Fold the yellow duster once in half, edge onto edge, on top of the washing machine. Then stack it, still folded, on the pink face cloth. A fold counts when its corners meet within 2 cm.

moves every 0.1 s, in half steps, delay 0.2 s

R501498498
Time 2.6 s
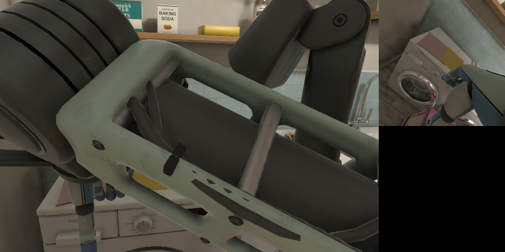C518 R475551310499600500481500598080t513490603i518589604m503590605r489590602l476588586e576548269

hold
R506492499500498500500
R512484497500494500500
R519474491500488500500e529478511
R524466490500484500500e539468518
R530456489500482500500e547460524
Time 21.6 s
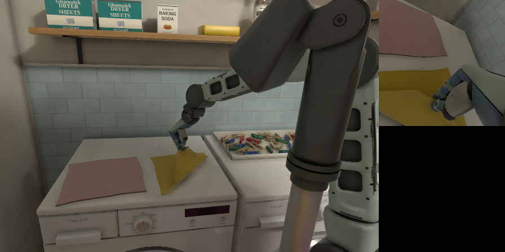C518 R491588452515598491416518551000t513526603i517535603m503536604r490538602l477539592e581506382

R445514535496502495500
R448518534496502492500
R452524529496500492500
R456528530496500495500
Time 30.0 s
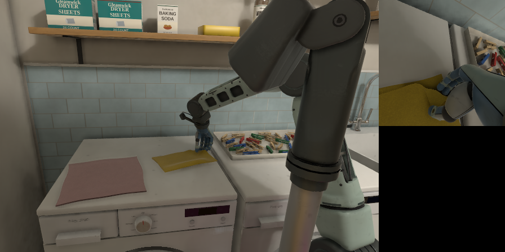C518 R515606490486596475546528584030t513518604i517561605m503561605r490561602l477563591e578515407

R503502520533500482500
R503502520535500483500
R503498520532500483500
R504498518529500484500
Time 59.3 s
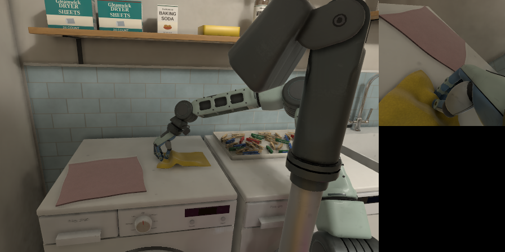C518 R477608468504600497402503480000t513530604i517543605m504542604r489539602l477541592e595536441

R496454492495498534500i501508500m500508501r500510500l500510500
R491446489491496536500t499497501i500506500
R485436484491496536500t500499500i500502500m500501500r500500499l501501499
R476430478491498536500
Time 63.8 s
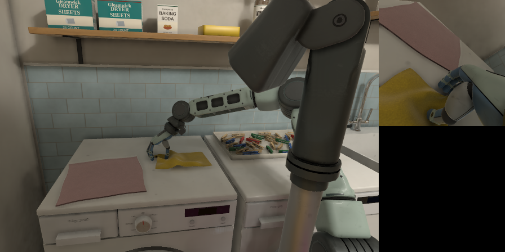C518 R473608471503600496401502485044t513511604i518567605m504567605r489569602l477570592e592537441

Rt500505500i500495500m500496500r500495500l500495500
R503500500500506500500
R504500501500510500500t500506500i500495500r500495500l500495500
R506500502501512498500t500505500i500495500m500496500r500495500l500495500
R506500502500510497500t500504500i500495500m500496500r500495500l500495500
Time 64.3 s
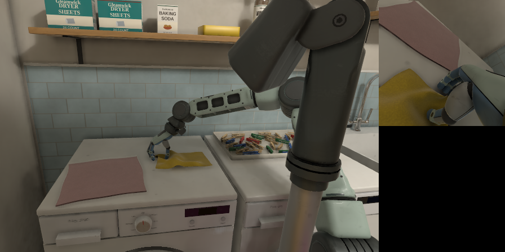C518 R473608471503600496401502490036t513514604i518562605m504563605r489563602l477565592e592536440

R506500499t500504500i500495500m500496500r500495500l500495500
R506500499500502500500t500504500i500495500m500496500r500495500l500495500
R506500499t500504500i500495500m500496500r500495500l500495500
R507500497t500504500i500495500m500496500r500495500l500495500
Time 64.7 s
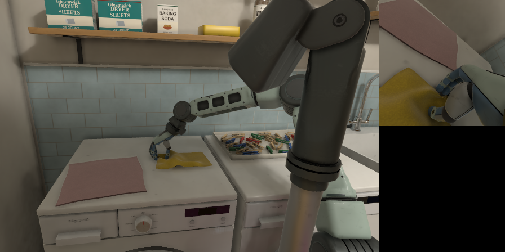C518 R474608472503600496400503494026t513518604i518556605m504559605r489557602l477558592e592534438

R507500497501500498500t500504500i500495500m500496500r500495500l500495500
R506500499t500504500i500495500m500496500r500495500l500495500
R506500499498500499500t500504500i500495500m500496500r500494500l500495500
R506500499498500499500t500504500i500495500m500496500r500494500l500495500
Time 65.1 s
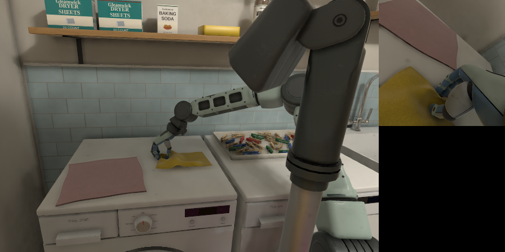C518 R476608472504600496400504494018t513522604i518551605m504555605r489552602l476553592e592533438

R506500499t500504500i500495500m500496500r500494500l500495500
Rt500504500i500494500m500496500r500494500l501495500
R504498498t500504500i500493499m500495500r500494500l501495500
Rt500505500i500492498m500495500r501494500l500495500
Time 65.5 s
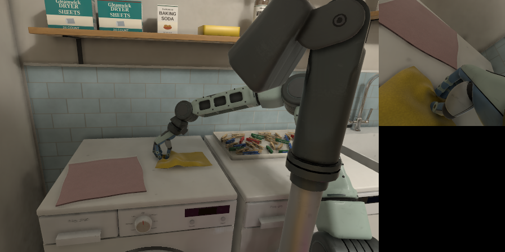C518 R476608472505600496400504494010t513526604i518546606m504550605r489544603l477546592e593533438

Rt500505500m500495500l500495500
Rt500506500m500495500
Rt500507500m500495500
Rt500503499m500495500
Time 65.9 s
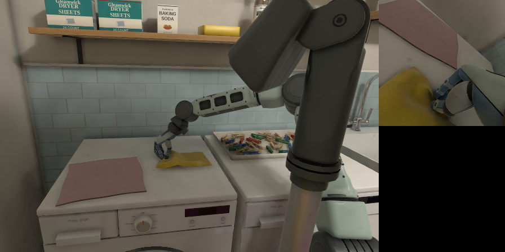C518 R477608472505600496400504494003t513527605i519542605m504545605r490539603l477541592e593533438

Rm500494500
Rt501515495i498492496m500497498
Rt503533486i497483492m501494496
Rt506546472i496476485m501491492
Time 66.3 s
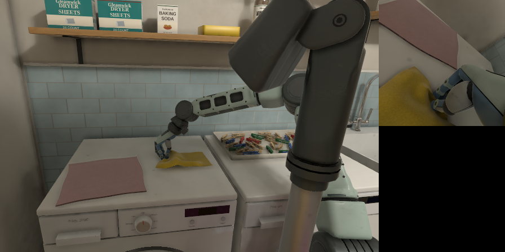C518 R477608472505600496400505494001t513527605i518541605m503540606r490539603l477540592e593533438

Rt508547468i496472483m501488492
hold
hold
hold
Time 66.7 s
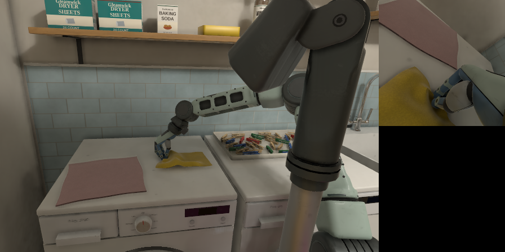C518 R477608472505600496400504494000t513532605i518542606m503544606r490539603l477540592e593533438

R500490497505498506500
R500480497509496514500
R499470494505496521500
R496462492501496523500t507544468
R494458491499496522500m502487492
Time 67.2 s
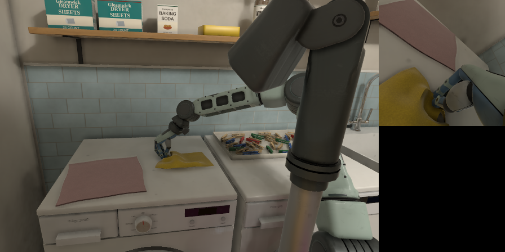C518 R476606472498600499400498492000t513533605i518543606m503544606r490539603l477540592e598533438

R493460490497496518500
R495472494499496512500t508539470
hold
hold
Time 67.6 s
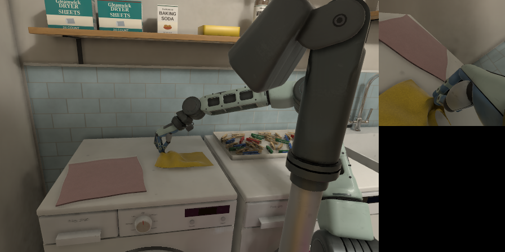C518 R475597470483599498402483489000t512537603i518542606m503541604r490539603l477540592e604535440

hold
hold
hold
R498500499
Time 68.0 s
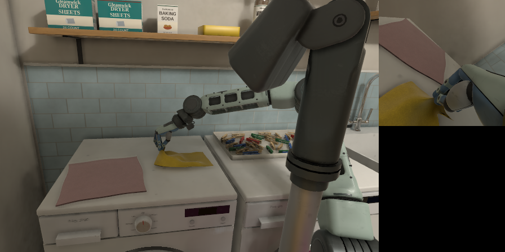C518 R475597470483598498402483488000t511537603i518542606m503541604r490539603l477540592e604535440

hold
hold
hold
R496480492499500509500
R489458487496498519500
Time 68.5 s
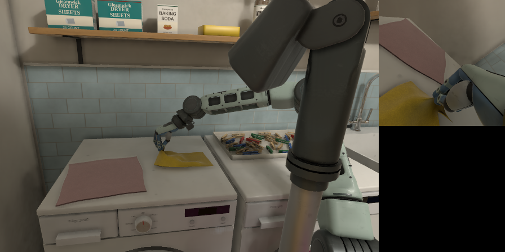C518 R474597470483598498402483488000t511537603i518542606m503541604r490539603l477540592e604535440

R486444482497496525500i495472483
R479438478497494528500
R474436471496492526500t509538471
R469438471495492524500t509538471m502488493
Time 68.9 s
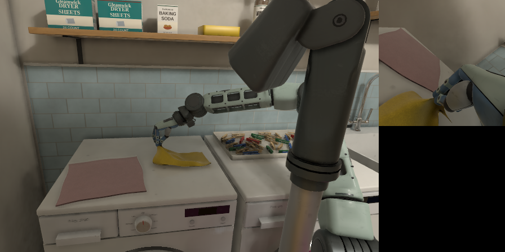C518 R471588467469595496406469487000t511538603i519542605m503541604r490539603l477540592e609539443

R465444467496494519500
R463452466497494515500
R466464468497494510500
R474474474500496507500
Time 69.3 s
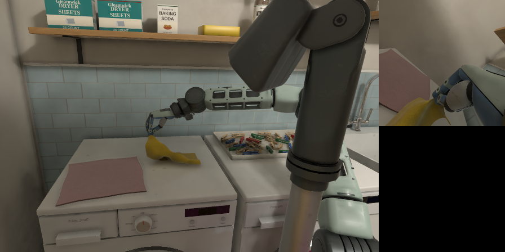C518 R464575461455589491413454483000t511538603i519542605m503541605r490539603l477540592e608543447

R485486484
hold
hold
hold
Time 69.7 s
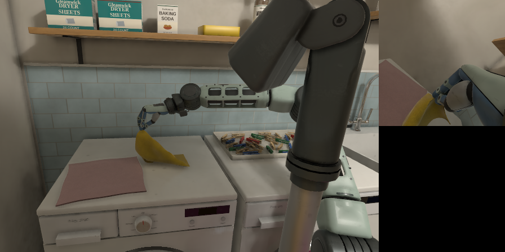C518 R459571456451587490415450481000t511538603i519541605m503541605r490539603l477540592e606543447

hold
hold
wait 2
R501498486500524490500e498448452
R500498473501548481500e488388387
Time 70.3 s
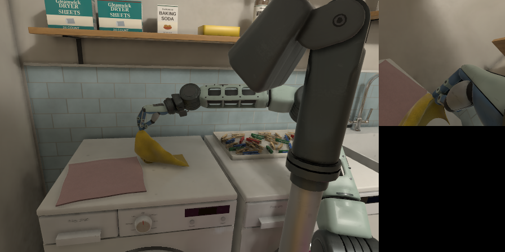C518 R459571456451587489415450481000t511538603i519541605m503541605r490539603l477540592e606543447

R499498460502554480500e469368345
R501504461500554480500e452380327
R501506461497550483500e439402328
R500506463498544486500e440432348
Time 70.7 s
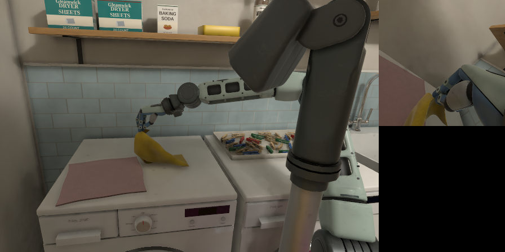C518 R459572451461592504408461510000t511539602i519542605m503541605r490539603l477540592e599518418

R501506464498542486500e441452366
R500506466495540486500e448470391
R500508466494540488500e457482420
R501510468494540488500e466492451
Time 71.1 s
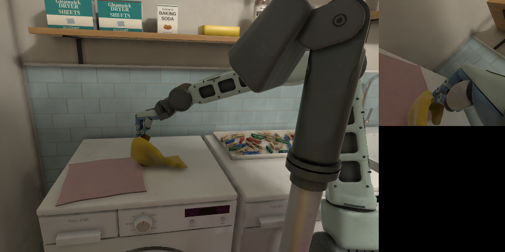C518 R459574444475596511413472541000t512539602i519543606m503541604r490539603l477540592e587507390

R499514467491544486500
R497522463488554486500
R495526459486560485500t507536472
R494530461483560485500
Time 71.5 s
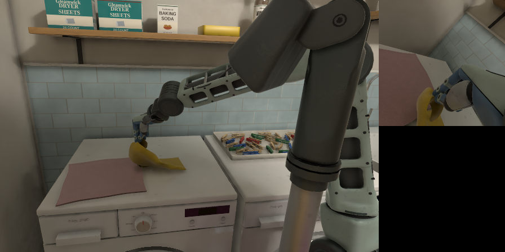C518 R460578437488599510429484568000t513540602i519544606m503540604r490539603l477540592e580506382

R496536465481560489500
R496538468480560493500
R495538469479560495500
R495542472479560495500
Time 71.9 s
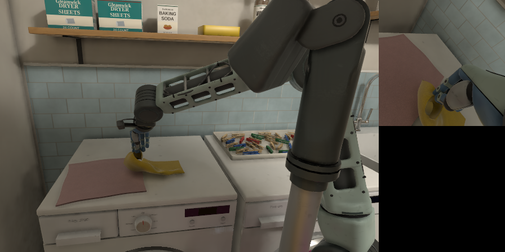C518 R459585429499600500465500594000t513540602i519545606m503540604r490539603l477540592e568510386

R496542475482560497500
R496544478491560499500
R497542480498560499500e451526514
R497540483500560500500
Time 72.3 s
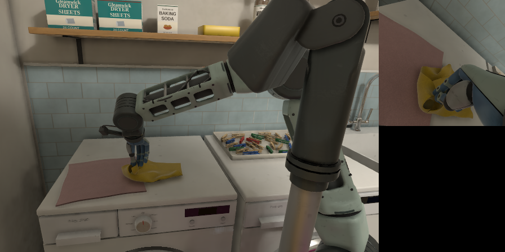C518 R458594423498599486511514598000t513541602i519545606m503540604r490539603l477540592e557515390

R498532489500552500500
R499528492500540500500
R499518494500526500500
R501508496
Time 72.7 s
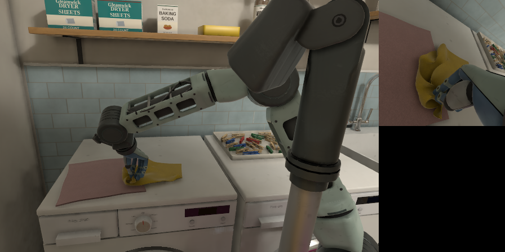C518 R457603420493599488552514584000t513541602i519545606m503539604r490539603l477540592e548520392

hold
hold
hold
R504488505
R507472510
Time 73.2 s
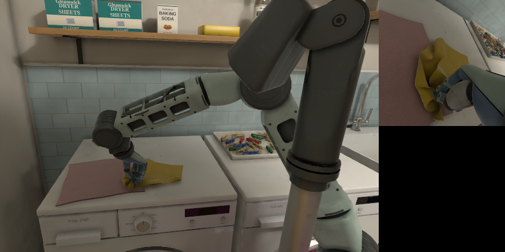C518 R457604419492599488556514581000t513541602i519545606m503539604r490539603l477540592e546521392

R513460517
R516452519503498500500
R520442524
R523434529501498498500
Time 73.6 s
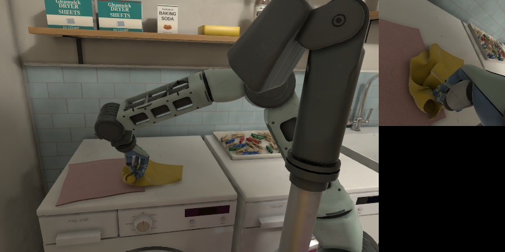C518 R459597423492599489556513582000t513541602i519545606m503539604r490539603l477540592e550519391

R530432534501498498500
R533430536
R535428540
R537428541503498500500
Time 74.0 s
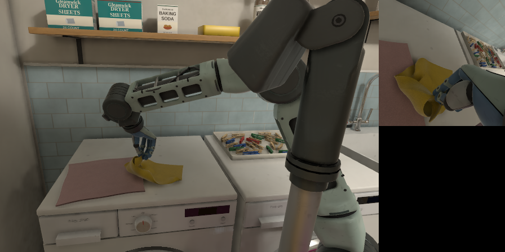C518 R465583430493599490555512583000t513541602i519545606m503539604r490539603l477540592e556515389

R538432540
R540432541
R541434542501500498500e529492504
R541434542501498498500
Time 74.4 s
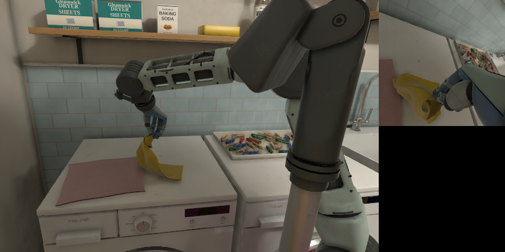C518 R473568440494599490554511583000t513541602i519545606m503539604r490539603l477540592e563512388

R540434544
R540432541503498500500
R538432540
R540430541
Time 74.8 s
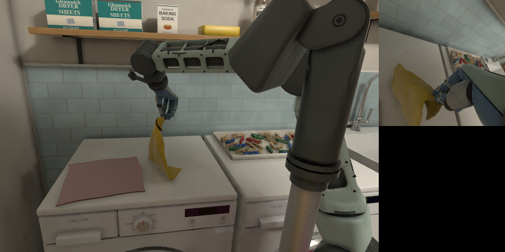C518 R481554449494599491553510584000t513541602i519545606m503539604r490539603l477540592e568511388

R537432537501500498500
R537430534
R531432529503498500500
R522440524
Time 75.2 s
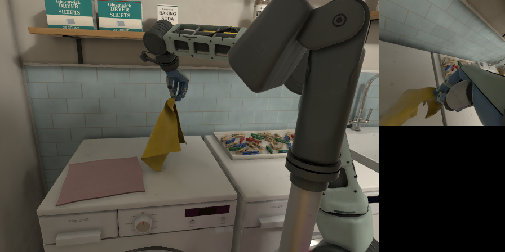C518 R490538458495600492553510584000t513541602i519545606m503539604r490539603l477540592e571510389

R519446518
R515454513
R510464507
R506472502
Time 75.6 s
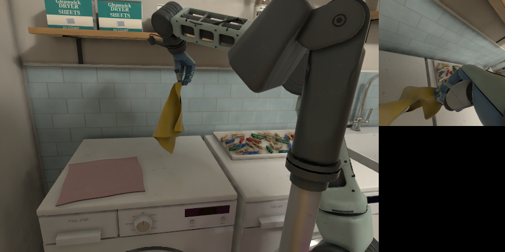C518 R494527463495600492552509585000t513541602i519545606m503539604r490539603l477540592e570511391

R506484499
hold
R501498498
hold
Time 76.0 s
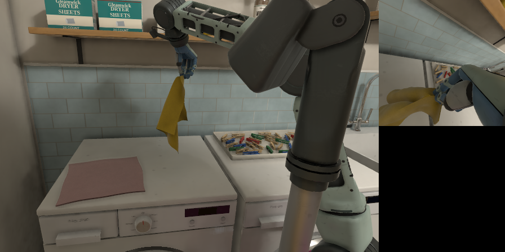C518 R495523464495600493552509585000t513541602i519545606m503539604r490539603l477540592e569511392

hold
hold
hold
hold
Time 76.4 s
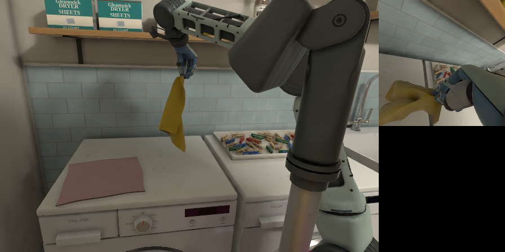C518 R495523464495600493552509585000t513541602i519545606m503539604r490539603l477540592e569511392

hold
hold
hold
hold
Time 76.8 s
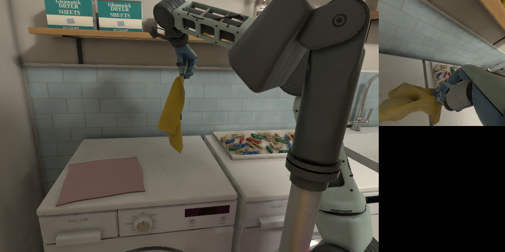C518 R495523464495600493552509585000t513541602i519545606m503539604r490539603l477540592e569511392

hold
hold
hold
hold
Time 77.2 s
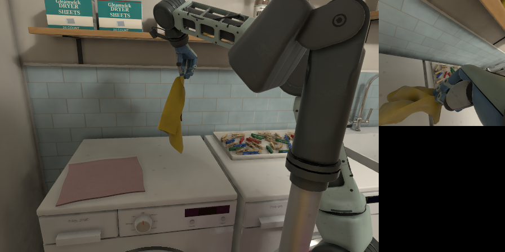C518 R495523464495600493552509585000t513541602i519545606m503539604r490539603l477540592e569511392

hold
hold
hold
hold
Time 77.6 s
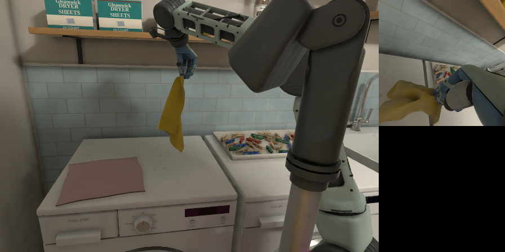C518 R495523464495600493552509585000t513541602i519545606m503539604r490539603l477540592e569511392

hold
hold
hold
hold
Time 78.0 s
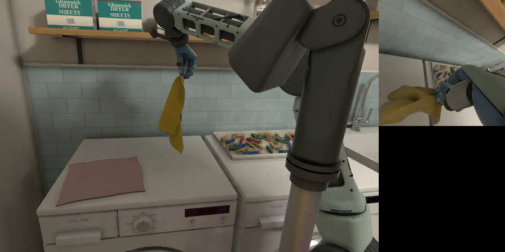C518 R495523464495600493552509585000t513541602i519545606m503539604r490539603l477540592e569511392

hold
hold
hold
hold
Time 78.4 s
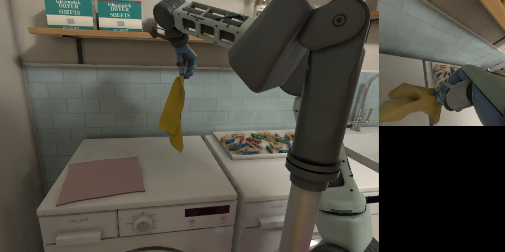C518 R495523464495600493552509585000t513541602i519545606m503539604r490539603l477540592e569511392

hold
hold
hold
hold
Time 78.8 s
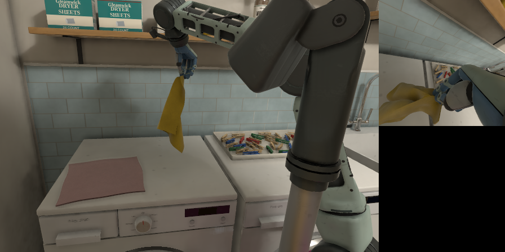C518 R495523464495600493552509585000t513541602i519545606m503539604r490539603l477540592e569511392

hold
hold
hold
hold
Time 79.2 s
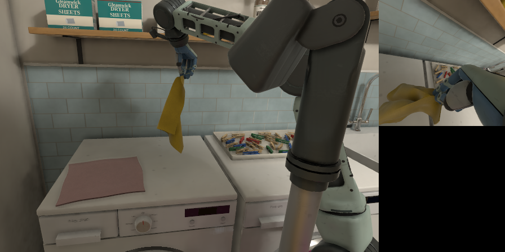C518 R495523464495600493552509585000t513541602i519545606m503539604r490539603l477540592e569511392

hold
hold
hold
R508498506500502500500
R517498515501502498500
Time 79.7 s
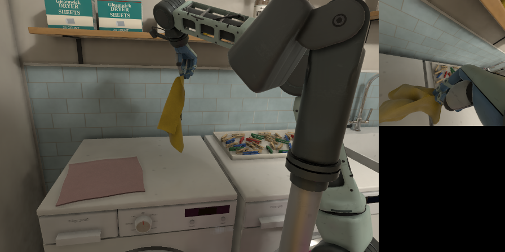C518 R495523464495600493552509585000t513541602i519545606m503539604r490539603l477540592e569511392

R526498522501502498500
R531496525503504500500
R538498533
R545498537501504498500
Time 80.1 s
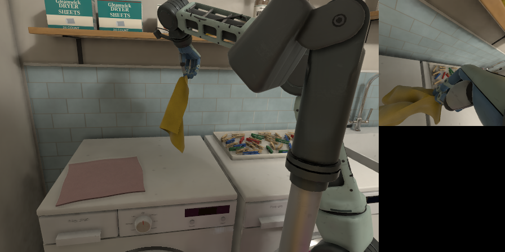C518 R500523469496600494554508584000t513541602i519545606m503539604r490539603l477540592e571511393

R548498542501504498500
R547498541503504500500
R542498538503504500500
R540498534501504498500
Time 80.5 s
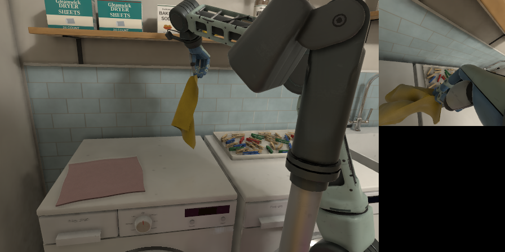C518 R509524478496600495556506583000t513541602i519545606m503539604r490539603l477540592e574511394

R532500528501504498500
R525498520
R518498513
R513498509
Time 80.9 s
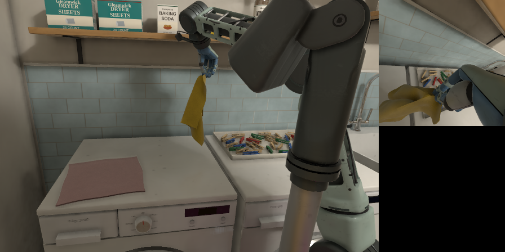C518 R517524485497600495558505581000t513541602i519545606m503539604r490539603l477540592e576511395

R506506502503500500500
R499516494
R491522486503502500500
R484528481504502498500
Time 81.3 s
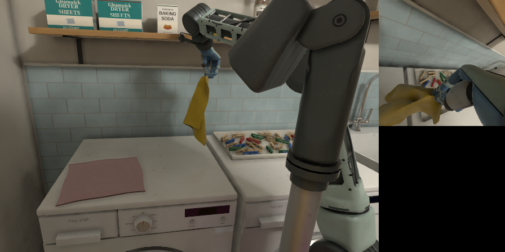C518 R518526486497600496558504581000t513541602i519545606m503539604r490539603l477540592e577510395

R479530475
R472534467502500497500
R466540461502500497500
R461544455504500498500
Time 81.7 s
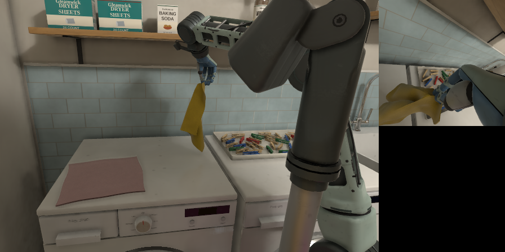C518 R513533481499600498558502581000t513541602i519545606m503539604r490539603l477540592e577509391

R460546454504502498500
R458550452504502498500i494469482
R460552454
R460552454504500498500e491502499
